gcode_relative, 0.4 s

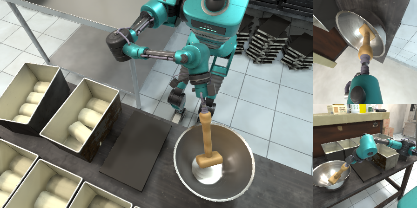R 473 105 984, 56 46 -70, -77 -4 -64, 0. Camera 850 111 1588, -48 -23 -85, -41 91 -2

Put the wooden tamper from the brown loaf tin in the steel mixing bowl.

G91 G1 X-4.0 Y-2.1 Z-29.0 A1.5 B-2.5 C-1.5 S0.0
